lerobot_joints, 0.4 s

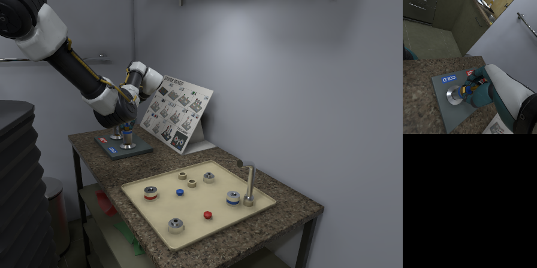R joints 27 28 79 62 -94 -67, 495 -329 117, 0 0 -100, 36 93 0, 19, tips 16 29 124, 24 63 125, 6 64 126, -10 40 63, -21 39 57. Torso joints 460. Base. Camera -626 -467 512, 92 -14 -36, -13 -99 5
{"j1.pos": 26.6, "j2.pos": 28.1, "j3.pos": 79.4, "j4.pos": 61.6, "j5.pos": -94.3, "j6.pos": -67.1, "grip.pos": 20, "thumb_x.pos": 15.8, "thumb_y.pos": 29.0, "thumb_z.pos": 124.4, "index_x.pos": 24.0, "index_y.pos": 62.9, "index_z.pos": 124.8, "middle_x.pos": 5.7, "middle_y.pos": 64.1, "middle_z.pos": 125.8, "ring_x.pos": -9.8, "ring_y.pos": 40.0, "ring_z.pos": 62.7, "little_x.pos": -20.9, "little_y.pos": 39.2, "little_z.pos": 56.5, "t1.pos": 460.2, "forward.pos": 0.0, "left.pos": 0.0, "turn_left.pos": 0.0}

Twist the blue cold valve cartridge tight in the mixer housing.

{"j1.pos": 12.0, "j2.pos": 26.0, "j3.pos": 99.1, "j4.pos": 38.4, "j5.pos": -75.2, "j6.pos": -18.3, "grip.pos": 4, "thumb_x.pos": 17.5, "thumb_y.pos": 51.4, "thumb_z.pos": 116.5, "index_x.pos": 22.1, "index_y.pos": 53.7, "index_z.pos": 121.8, "middle_x.pos": 5.7, "middle_y.pos": 50.4, "middle_z.pos": 120.0, "ring_x.pos": -9.7, "ring_y.pos": 40.1, "ring_z.pos": 58.6, "little_x.pos": -20.6, "little_y.pos": 39.9, "little_z.pos": 52.7, "t1.pos": 460.2, "forward.pos": 0.0, "left.pos": 0.0, "turn_left.pos": 0.0}
